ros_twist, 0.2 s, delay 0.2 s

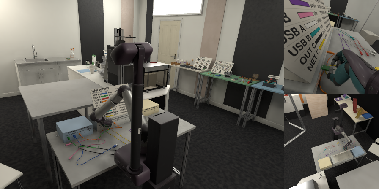R 644 -46 61, 41 -17 -89, -17 -98 11, 0, tips 18 35 106, 19 56 107, 6 44 69, -10 41 61, -21 40 55. Base. Camera -662 619 901, 73 -59 -34, -62 -79 4

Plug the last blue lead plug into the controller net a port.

twist: {linear: {x: -0.225, y: 0.080, z: 0.023}, angular: {x: 0.07, y: -0.09, z: -0.91}}
gripper: {position: 0.011}
thumb: {thumb_x: 0.000, thumb_y: 0.000, thumb_z: 0.000}
index: {index_x: -0.004, index_y: -0.004, index_z: 0.005}
middle: {middle_x: 0.000, middle_y: 0.000, middle_z: 0.000}
ring: {ring_x: 0.000, ring_y: 0.000, ring_z: 0.000}
little: {little_x: 0.000, little_y: 0.000, little_z: 0.000}
cmd_vel: {linear: {x: 0.000, y: 0.000}, angular: {z: 0.00}}
